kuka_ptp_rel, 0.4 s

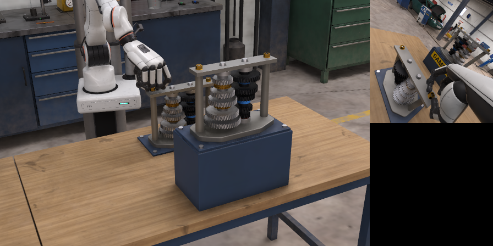R joints -11 12 93 14 55 -64, 647 208 1023, 0 0 -100, 70 72 0, 0, tips 10 52 155, 38 78 156, 9 64 101, -14 58 91, -30 57 82. Torso joints 425. Base. Camera 2315 79 1676, -90 13 -43, 16 99 -2

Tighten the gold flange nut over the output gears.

SET_thumb({thumb_x 5.0, thumb_y -0.4, thumb_z -0.2})
SET_index({index_x -2.0, index_y -0.7, index_z -0.2})
